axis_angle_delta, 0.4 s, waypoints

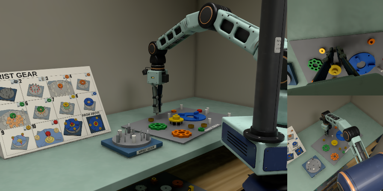R 634 263 58, 0 0 -100, 79 -61 0, 13. Base. Camera -691 492 386, 97 -12 -19, -12 -99 0

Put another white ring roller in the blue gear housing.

position: -4.2 2.1 4.1; rotation: -0.03 0.15 0.99 2.1; gripper: 0.9
base: 0.0 0.0 0.0
